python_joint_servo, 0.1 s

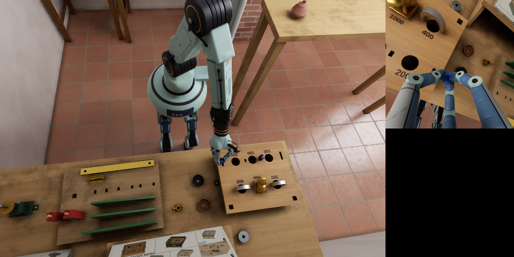R joints -26 15 141 58 -19 54, 400 136 963, 53 0 -85, 1 -100 1, 4, tips 0 -18 146, 5 3 145, -6 3 144. Torso joints 302. Base. Camera 655 -81 1870, -42 12 -90, 13 99 7
arm.servo_j([-0.454, 0.254, 2.454, 1.011, -0.327, 0.938])
arm.gripper.move(0.004)
arm.move_thumb(0.000, -0.018, 0.146)
arm.move_index(0.005, 0.003, 0.145)
arm.move_middle(-0.006, 0.003, 0.144)
torso.move(0.302)
base.move(0.000, 0.000, 0.000)

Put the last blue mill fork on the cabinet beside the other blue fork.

arm.servo_j([-0.585, 0.276, 2.392, 1.287, -0.358, 0.770])
arm.gripper.move(0.001)
arm.move_thumb(0.000, -0.006, 0.140)
arm.move_index(-0.010, -0.005, 0.135)
arm.move_middle(0.008, -0.004, 0.135)
